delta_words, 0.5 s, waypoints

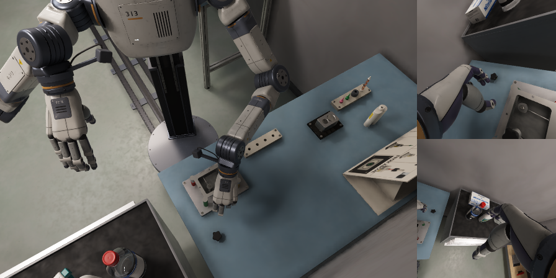R -288 605 322, 0 100 0, 15 0 -99, 96, tips 15 -12 123, 21 106 124, 4 106 125, -13 107 122, -28 104 102. L 4 1025 310, 0 100 0, 17 0 99, 45, tips 15 -16 125, 24 -77 125, 6 -77 126, -10 -40 66, -22 -39 59. Base. Camera 1156, -3 88 47, 100 4 0

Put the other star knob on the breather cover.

R right 0 L left 15 down 19 near 92 ccw 21 close 1t500500500i500500500m500501500r500500500l500500500 B500500500
